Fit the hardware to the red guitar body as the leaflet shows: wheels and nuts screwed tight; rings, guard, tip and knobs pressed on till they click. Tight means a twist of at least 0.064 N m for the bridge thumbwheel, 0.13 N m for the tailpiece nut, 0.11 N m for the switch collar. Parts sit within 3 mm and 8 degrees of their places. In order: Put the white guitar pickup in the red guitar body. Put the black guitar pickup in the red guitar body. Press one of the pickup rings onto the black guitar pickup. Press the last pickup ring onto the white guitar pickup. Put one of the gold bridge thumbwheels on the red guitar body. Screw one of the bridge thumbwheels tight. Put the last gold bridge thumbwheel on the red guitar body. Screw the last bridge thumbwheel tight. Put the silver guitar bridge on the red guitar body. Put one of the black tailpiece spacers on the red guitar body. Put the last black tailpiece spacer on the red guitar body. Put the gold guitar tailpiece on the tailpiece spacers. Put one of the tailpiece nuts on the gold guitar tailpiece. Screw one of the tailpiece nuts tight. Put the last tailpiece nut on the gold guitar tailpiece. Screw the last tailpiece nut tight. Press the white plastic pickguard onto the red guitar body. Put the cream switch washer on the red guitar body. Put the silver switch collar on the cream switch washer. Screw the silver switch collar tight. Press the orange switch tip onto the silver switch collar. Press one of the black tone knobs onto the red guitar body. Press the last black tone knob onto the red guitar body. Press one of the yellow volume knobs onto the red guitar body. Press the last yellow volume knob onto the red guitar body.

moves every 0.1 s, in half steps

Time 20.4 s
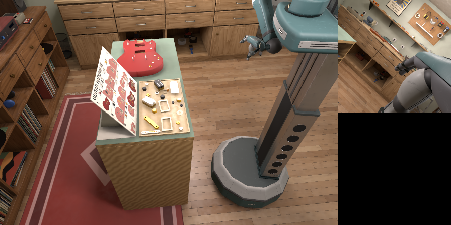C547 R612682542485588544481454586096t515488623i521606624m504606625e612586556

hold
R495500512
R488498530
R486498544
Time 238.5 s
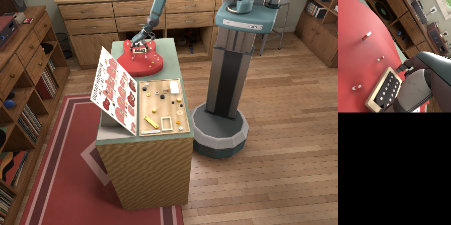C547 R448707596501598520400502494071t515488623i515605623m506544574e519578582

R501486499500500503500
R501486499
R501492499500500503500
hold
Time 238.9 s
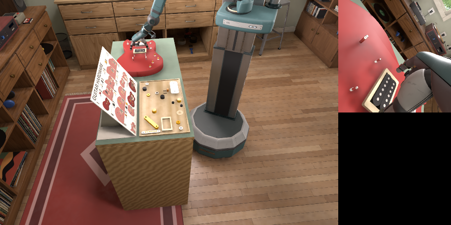C547 R448705595499598520400500494071t515488623i515605623m506544574e519575582

hold
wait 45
Rt500513501i500489502
Rt500516501
Ri500490501
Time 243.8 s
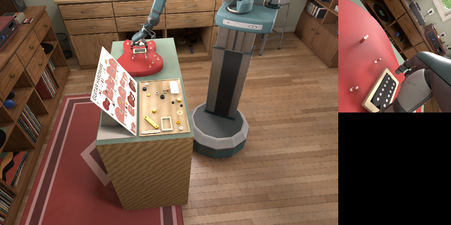C547 R448705595499598520400500494057t515498624i515597625m506544574e519576582

Rt500506500i500494500
Ri500495500
hold
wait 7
R501506501
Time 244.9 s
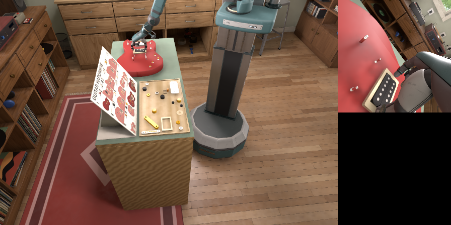C547 R448705595499598520400500494047t515504624i516590625m506544574e519576582

R501510501
R500512500
R500510500
hold
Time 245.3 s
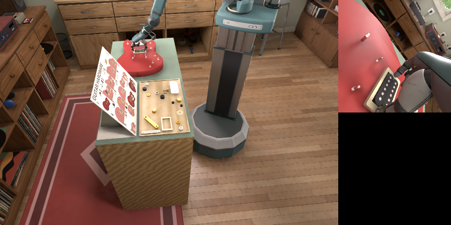C547 R448707595498598520400500494048t515504624i515589625m506544574e519577582

hold
hold
R501496499
R501488499i499499500
R500488500
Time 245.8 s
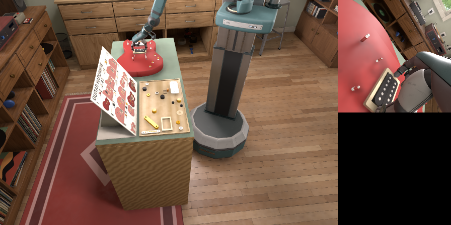C547 R448706595499598520400500494047t515504624i515589625m506544574e519576582

hold
R500498500
Ri501500500
R500496497t500495500i501506500
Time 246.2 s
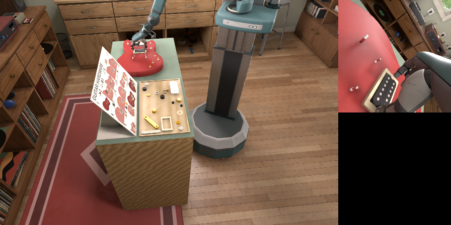C547 R448705595499598520400500494047t515504624i515589625m506544574e519575582

R502480489500498500500t500488500i501511500
R509464473503492500500i500510500
R518464443504484501500t500492499i500508499
R526476413507476501500
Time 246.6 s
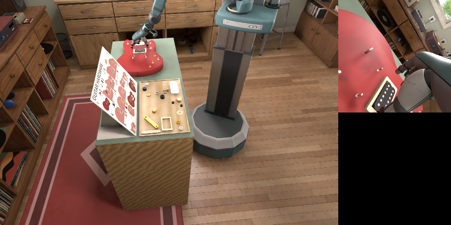C547 R451699587496597522401499486065t515492624i515601625m506544574e521570578

R531492395507472501500t500498500
R531502390507470501500
R532508388507468501500
R532508388507468501500
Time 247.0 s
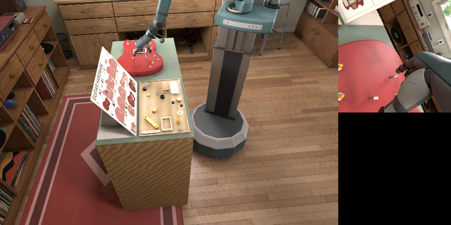C547 R457699565490596526407500464068t515491624i515603625m506544574e522566567

R534510387509468502500
R534510387507466504500
R534510387507466504500
R534510387507468504500
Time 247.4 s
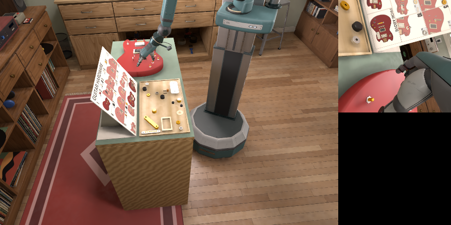C547 R463701543481594528418500443068t515491624i515603625m506544574e523566554

R534510387506468505500
R534510387506466505500
R534510387506466505500
R535510388506466505500
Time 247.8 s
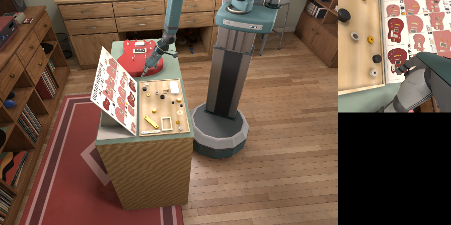C547 R469703521471592527434501425068t515491624i515603625m506544574e525568541

R535508388505468507500
R535508388503468508500
R535510388503468508500
R537510390503468508500
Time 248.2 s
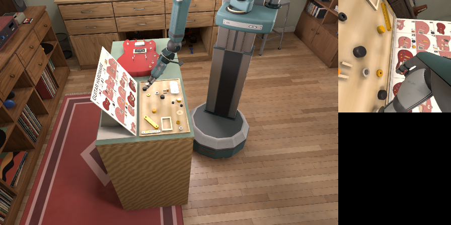C547 R476705498460589522452500412068t515491624i515603625m506544574e529571528

R535508388503468508500
R537510390505468510500
R537510390503468511500
R537510390502470510500
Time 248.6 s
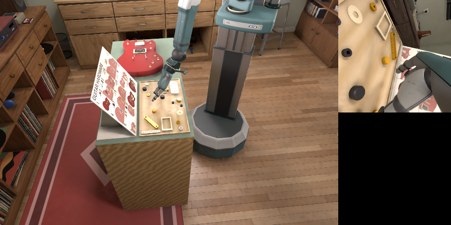C547 R482706476449585514473500404068t515491624i515603625m506544574e535576517

R537510390502472510500
R537510390500472511500
R537510392500474511500
R537510392500474511500
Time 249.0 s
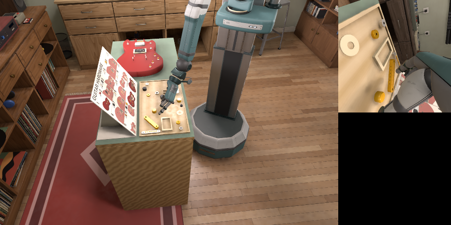C547 R488708456442581506490500400068t515491624i515603625m506544574e541582507

R536508397500476511500
R532508407499478510500
R525506428499484507500
R518504451497490506500
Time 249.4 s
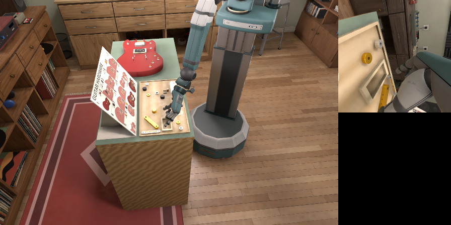C547 R493710436436577497506501400068t515491624i515603625m506544574e547588500

R512502475
R505500491499498501500
hold
hold
R501516499
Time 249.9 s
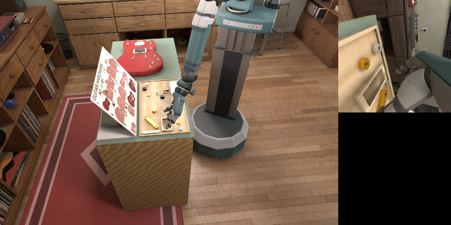C547 R494710434435576495508500400068t515491624i515603625m506544574e548589499

R503532497
R504538498
R501530499
R503518500
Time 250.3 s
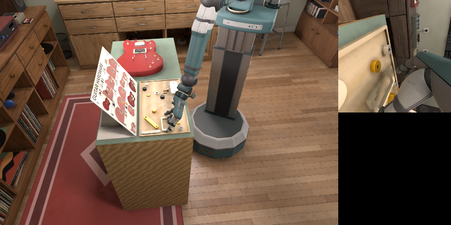C547 R495716434435576495508500400068t515491624i515603625m506544574e547595498

hold
hold
hold
Rt500506501i500492501
hold
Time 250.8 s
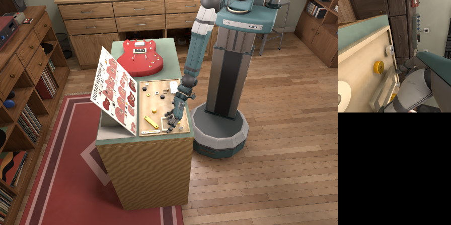C547 R495717434435576495508500400065t515492624i515601625m506544574e547596498

Rt500505500i500493500
Rt499500500i500499500
Rt500501501i500498501m500500499
Rt500502501m500500498
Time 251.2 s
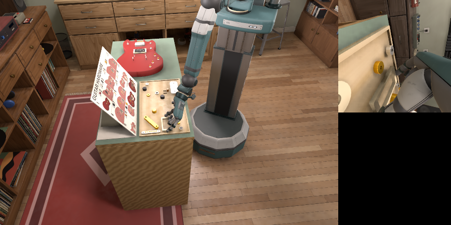C547 R495717434435576495508500400061t515494625i515596625m506544574e547596498

Rt500504500i500496500m500500497
Ri500496500
Rm500500498
hold
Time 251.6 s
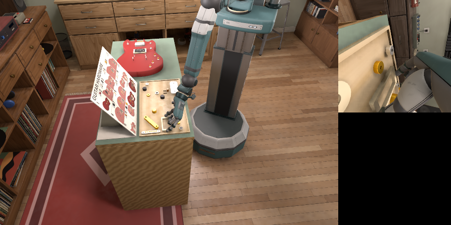C547 R495717434435576495508500400059t515495624i515595625m506544571e547596498

hold
R497498506501508487500
R496498513502518474500
R496498516500524470500
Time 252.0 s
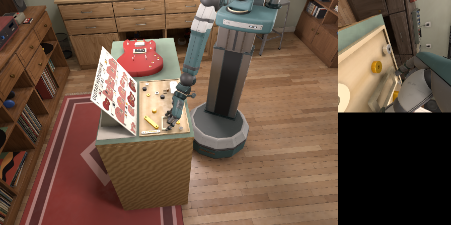C547 R495717436444583500500500400059t514496624i515595625m506544570e547595498

R498500517499524472500
R498502517499526472500
R498502517498528473500t502503501i501496501
R496502519496528475500
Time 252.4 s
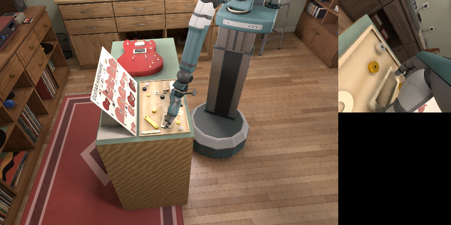C547 R495717439459591506483499401059t514496624i515595625m506544570e546592500

R496504519495526476500
R498504514498518485500
hold
hold
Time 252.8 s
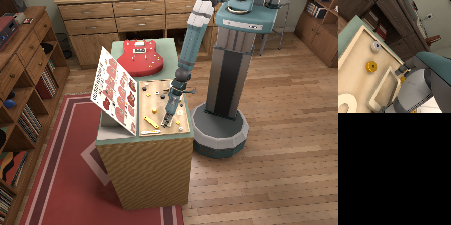C547 R495717441471595509471500404059t515496625i515596625m506544570e545591501

hold
R500504503t501502500i500496500
R500502503t500501500i500499500
Rt500499500i500501500
R500502500t500497500i500503500
Rt500495499i500504500
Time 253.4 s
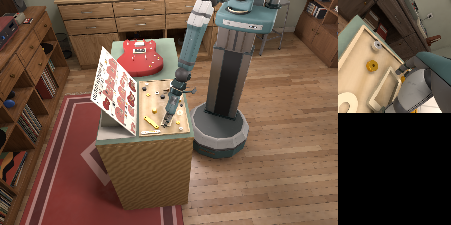C547 R495717442471595509471500404063t515494624i515599625m506544570e545591501

Rt501493499i501509499m500500502
Ri501507499m500500503
hold
Rt500499500m500500502
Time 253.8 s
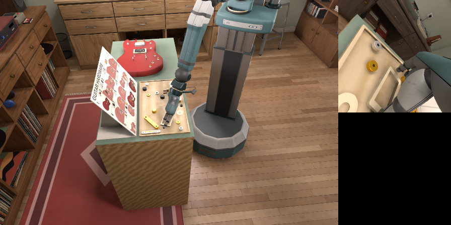C547 R495717441471595509471500404072t515488623i516606624m506544573e545591501

Ri500499500
R501502501
R501504501
R501504501
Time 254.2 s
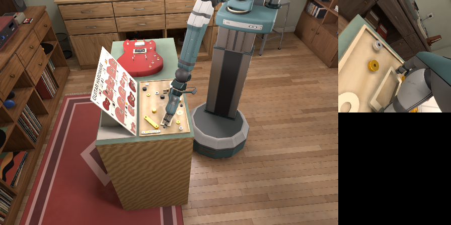C547 R496718442471595509471500404070t515488623i516601625m506544574e545591501

hold
hold
Rt500505501i500496500
hold
Rt500506501
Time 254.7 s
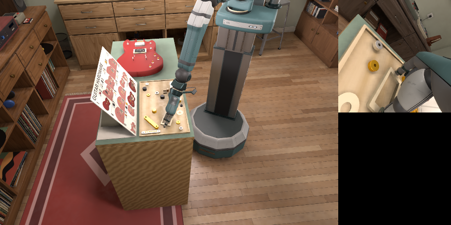C547 R496718442471595509471500404063t515491624i515596627m506544574e545591501

Ri500503499
Rt500505501m500500499
Ri500503499m500500497
Rt500505501i500501499
Rt500504501i500502500m500500497
hold
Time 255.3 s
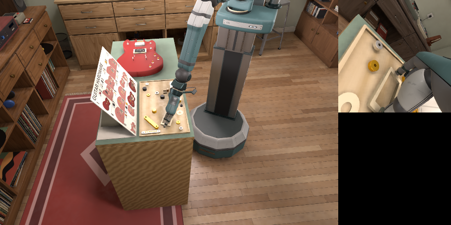C547 R496718442471595509471500404062t515494624i515597626m506544571e545591501

hold
Ri500498500m500500499
hold
hold
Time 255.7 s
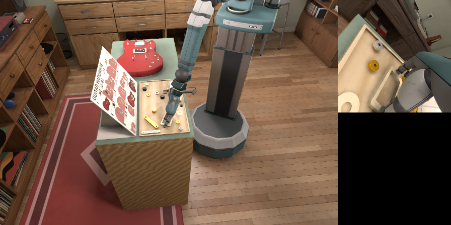C547 R496718442471595509471500404061t515495625i515598626m506544569e545591501

hold
Rt499504500i500496501
Rm500500499
Ri500495501
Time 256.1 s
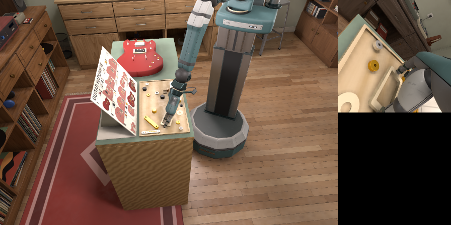C547 R496718442471595509471500404060t515496624i515598626m506544569e545591501

Rt500504501m500500499
R500498500i500495501m500500499
hold
R500494500
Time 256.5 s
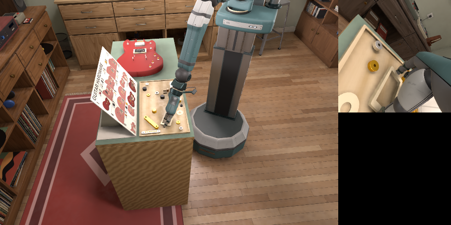C547 R496718442471595509471500404060t515495624i515597626m506544568e545591501

R500492500
R500488500
R500488500
R500490500
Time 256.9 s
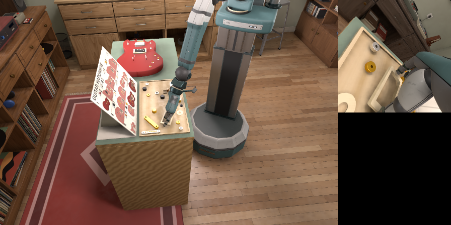C547 R496716442471595509471500404060t515495624i515597626m506544568e545589501

hold
hold
hold
R495484514
R490468532500504500500
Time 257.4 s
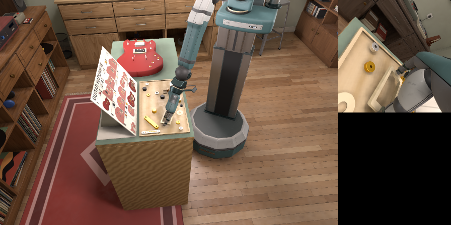C547 R495714443471595509471500404060t515495624i515597626m506544568e545587502

R483464560500510500500
R476472584500514500500
R470480600500516500500
R469486605500518500500
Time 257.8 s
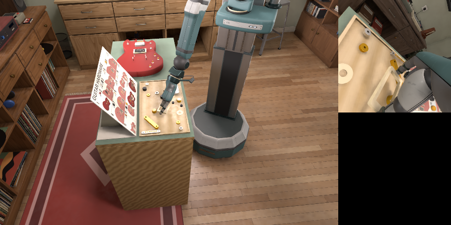C547 R492708455471595511464500407060t515495624i515597626m506544568e541578508

R469490607501518499500
R468490609501520499500
R466490610500520500500
R468490609500520500500
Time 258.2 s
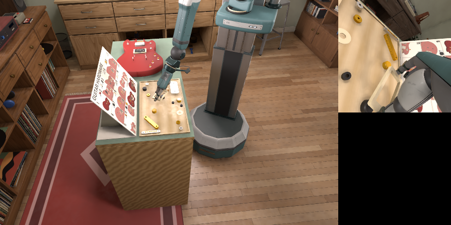C547 R486706477473595515452500413060t515495624i515597626m506544568e536572518

R468492609501522499500
R466490607501522499500
R468490609500522500500
R468490609500522500500
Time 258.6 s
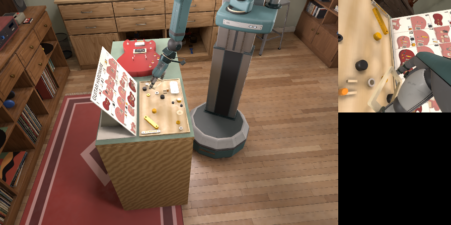C547 R480704498476595519439500421060t515495624i515597626m506544568e531569529

R466490610500524500500
R466490610500524500500
R468492609500524500500
R469492610501524499500
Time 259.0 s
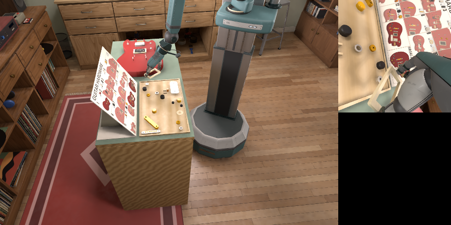C547 R473702523480595522425500434060t515495624i515597626m506544568e526566541

R469490610501524499500
R466490610501524501500
R466490610501524501500
R469490610500524500500
